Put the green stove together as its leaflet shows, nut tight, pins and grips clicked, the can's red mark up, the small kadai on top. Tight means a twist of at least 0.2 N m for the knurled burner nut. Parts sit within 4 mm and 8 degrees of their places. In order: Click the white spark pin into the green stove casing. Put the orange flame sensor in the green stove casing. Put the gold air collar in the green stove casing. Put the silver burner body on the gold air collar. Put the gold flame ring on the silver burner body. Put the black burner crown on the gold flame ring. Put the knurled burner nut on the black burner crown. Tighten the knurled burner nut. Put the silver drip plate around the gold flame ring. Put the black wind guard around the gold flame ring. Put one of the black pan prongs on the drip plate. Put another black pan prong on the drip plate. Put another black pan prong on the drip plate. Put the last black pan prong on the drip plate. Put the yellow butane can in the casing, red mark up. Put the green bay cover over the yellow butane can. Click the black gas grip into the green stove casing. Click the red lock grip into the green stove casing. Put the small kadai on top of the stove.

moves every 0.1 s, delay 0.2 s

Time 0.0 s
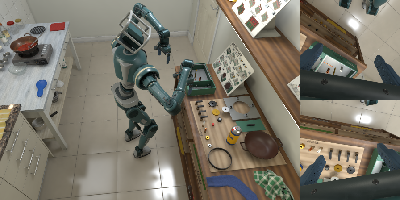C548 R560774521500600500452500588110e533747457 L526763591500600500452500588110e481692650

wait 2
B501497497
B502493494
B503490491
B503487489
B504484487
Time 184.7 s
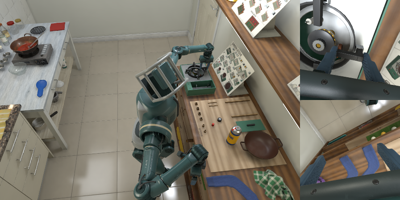C548 R555774367500600500516500599110e494747334 L618815623496600499599504510052e551752596

hold
hold
hold
L500505499
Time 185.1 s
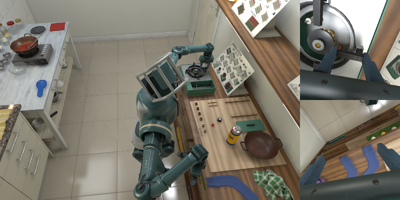C548 R555774367500600500516500599110e494747334 L619815623496600499599504510052e551752596

L500509499500500500514
L500508500500500500512
hold
hold
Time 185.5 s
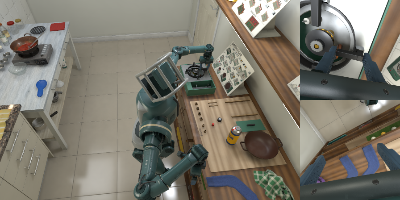C548 R555774367500600500516500599110e494747334 L619818623496600499599504510064e551753596

hold
hold
L500491499500500500526
L500482497
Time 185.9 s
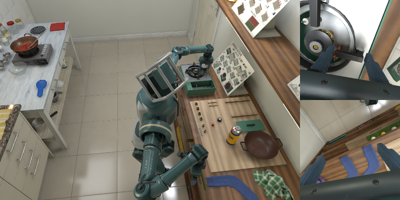C548 R555774367500600500516500599110e494747334 L619818623496600499599504510064e551753596

L500475487500504499500
L501473475500510498500
L501477461500516498500
L501484450500519497500
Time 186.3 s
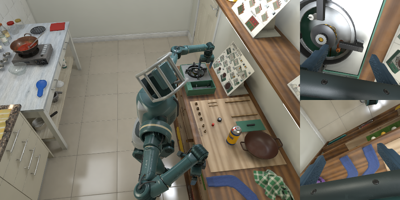C548 R555774367500600500516500599110e494747334 L619809617498600499600502504090e548752597

L501490445500519495500
L501493443500519493500
L502496443501518492500
L504499443501517492500
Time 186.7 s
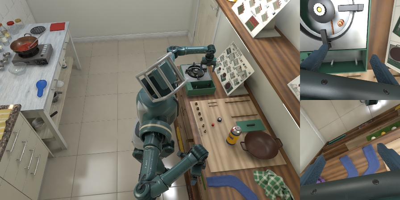C548 R555774367500600500516500599110e494747334 L619804596505600500597495476090e541754599

L504501442502517491500
L504501442502516490500
L504500442503516488500
L504500441504517487500
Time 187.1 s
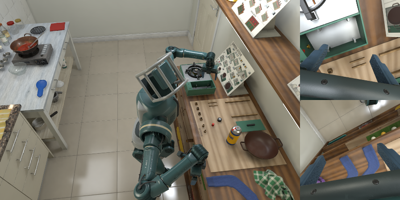C548 R555774367500600500516500599110e494747334 L620803572518598501587484454090e540754599

L504501442506518487500
L504501442507518486500
Re500500501 L505502442508517485500e527491492
L506502442508517485500e534487487
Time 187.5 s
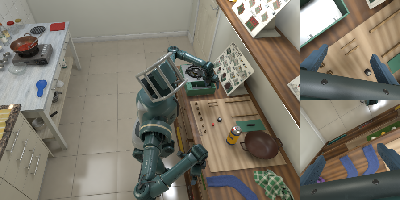C548 R555774367500600500516500599110e494747334 L622803548537593502568474432090e546753598

Re500501500 L506501441509517484500
L505502441511516484500
L505502443512515483500
L506502444513515482500
